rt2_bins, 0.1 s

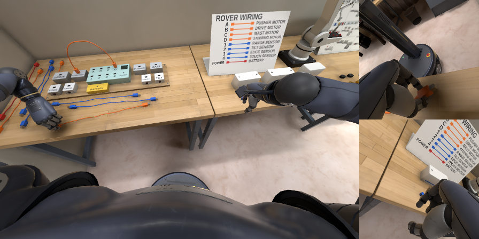R 440 -233 899, 1 -8 -100, 100 0 1, 17, tips 15 24 125, 15 69 126, 6 43 74, -10 40 66, -21 39 60. L 343 591 787, 0 0 -100, 77 64 -1, 3, tips 16 -35 124, 16 -60 125, 6 -45 62, -10 -43 56, -22 -42 51. Base. Camera 117 6 1297, 51 4 -86, 8 -100 0

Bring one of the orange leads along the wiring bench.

0 128 128 128 128 128 128 209 128 128 128 128 128 128 128 128 128 128 128 128 128 128 128 128 128 127 128 128 128 253 128 128 128 128 128 128 128 128 128 128 128 128 128 128 128 128 128 128
